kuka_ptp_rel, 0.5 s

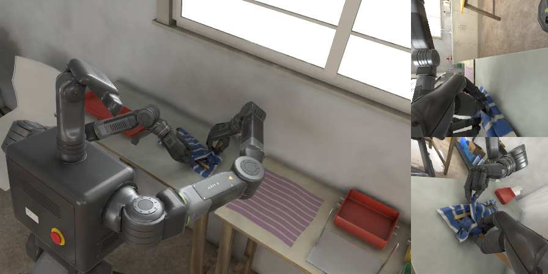R joints 91 20 -77 50 115 -85 -90, 603 -90 816, 8 5 -100, -44 90 1, 3, tips 22 46 122, 30 67 128, 7 60 127, -10 43 56, -22 42 51. L joints 56 24 -48 106 74 -65 -80, 494 -37 817, 57 -37 -73, 55 84 0, 0, tips 14 -40 125, 24 -49 125, 6 -51 128, -10 -43 56, -22 -41 51. Torso joints 179. Base. Camera -319 -608 1757, 65 41 -64, 58 -81 7

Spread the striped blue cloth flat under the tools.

R: PTP_REL {A1 -0.15, A2 1.10, A3 0.00, A4 2.33, A5 -0.47, A6 1.77, A7 2.92}
R: GRIP(0.0)
L: PTP_REL {A1 1.14, A2 -0.36, A3 0.09, A4 -2.09, A5 2.27, A6 -1.04, A7 -2.85}
